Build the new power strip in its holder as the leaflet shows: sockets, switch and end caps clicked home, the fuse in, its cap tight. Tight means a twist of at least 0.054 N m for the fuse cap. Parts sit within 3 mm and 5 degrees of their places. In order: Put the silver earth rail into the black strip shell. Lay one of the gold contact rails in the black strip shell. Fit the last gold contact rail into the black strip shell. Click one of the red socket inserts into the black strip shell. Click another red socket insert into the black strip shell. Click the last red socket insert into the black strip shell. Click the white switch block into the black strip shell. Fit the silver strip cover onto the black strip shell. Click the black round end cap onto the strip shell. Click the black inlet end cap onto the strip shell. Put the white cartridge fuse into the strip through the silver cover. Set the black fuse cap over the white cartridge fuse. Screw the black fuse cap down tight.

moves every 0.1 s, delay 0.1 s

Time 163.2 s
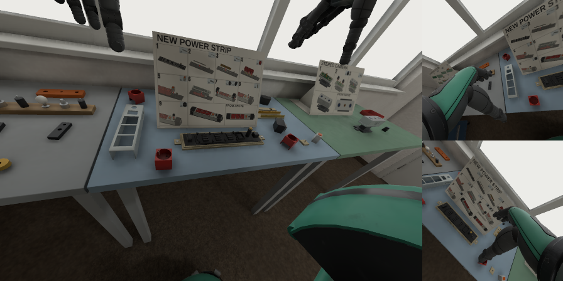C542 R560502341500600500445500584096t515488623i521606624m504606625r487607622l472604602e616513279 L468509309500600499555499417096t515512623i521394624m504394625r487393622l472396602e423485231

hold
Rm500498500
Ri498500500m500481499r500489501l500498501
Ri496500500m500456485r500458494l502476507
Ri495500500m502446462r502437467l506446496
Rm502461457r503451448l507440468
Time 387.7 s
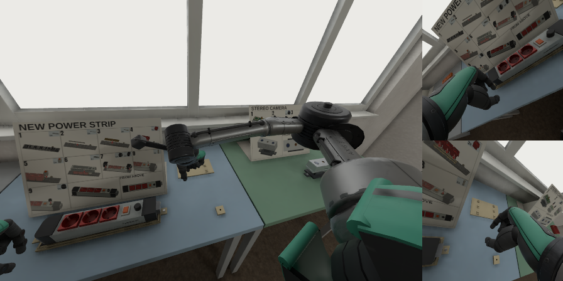C534 R487588335500600501514499599013t515527624i516567625m506544574r490540566l479539559e568532326 L405600278500600499531499405006t515469625i516438626m506457574r490460566l479461560e388548172

done
